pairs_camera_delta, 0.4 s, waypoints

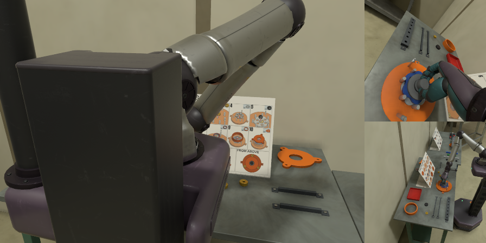R -53 169 957, 2 93 36, -84 -18 52, 23, tips 15 27 124, 25 64 126, 6 65 125, -10 42 56, -22 42 51. Base. Camera 586, -1 -93 -36

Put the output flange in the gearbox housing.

position x=+0 y=+7 z=+2 grip=-15 thumb thumb_x=+3 thumb_y=+28 thumb_z=-10 index index_x=-3 index_y=-17 index_z=-6 middle middle_x=+0 middle_y=-12 middle_z=-5 ring ring_x=+0 ring_y=+0 ring_z=+0 little little_x=+1 little_y=-1 little_z=+1 | base forward=+0 left=+0 turn_left=+0.0
